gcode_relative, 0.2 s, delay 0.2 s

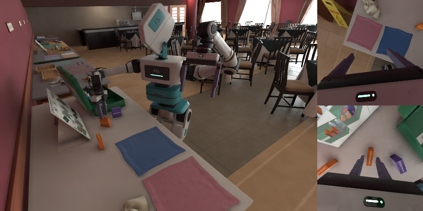R 486 -240 892, 0 0 -100, -97 -24 0, 45. L 486 400 1188, 31 0 -95, 0 -100 0, 128. Base. Camera 1168 597 1500, -76 -44 -48, -48 87 -3

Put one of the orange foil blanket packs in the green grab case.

T1 G91 G1 X-0.3 Y0.0 Z-9.3 A0.0 B0.0 C0.0 S39.9
